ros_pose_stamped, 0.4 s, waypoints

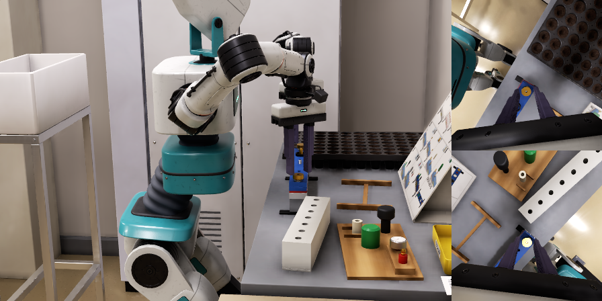R 310 -203 122, 0 0 -100, -89 -46 0, 38. L 328 105 126, 0 0 -100, 81 59 0, 38. Base. Camera 252 -1898 615, -7 96 -25, 100 7 -3
right_pose: {position: {x: 0.3104, y: -0.2029, z: 0.1221}, orientation: {x: -0.855, y: 0.519, z: -0.001, w: 0.001}}
right_gripper: {position: 0.0376}
left_pose: {position: {x: 0.3285, y: 0.1054, z: 0.1265}, orientation: {x: -0.455, y: -0.890, z: 0.001, w: 0.000}}
left_gripper: {position: 0.0379}
base: {forward: 0.0000, left: 0.0000, turn_left: 0.000}

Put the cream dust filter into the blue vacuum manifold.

right_pose: {position: {x: 0.3482, y: -0.2477, z: 0.1302}, orientation: {x: -0.939, y: 0.345, z: 0.001, w: -0.001}}
right_gripper: {position: 0.0336}
left_pose: {position: {x: 0.3297, y: 0.1838, z: 0.1678}, orientation: {x: -0.226, y: -0.974, z: -0.002, w: 0.002}}
base: {forward: 0.0001, left: 0.0000, turn_left: 0.000}
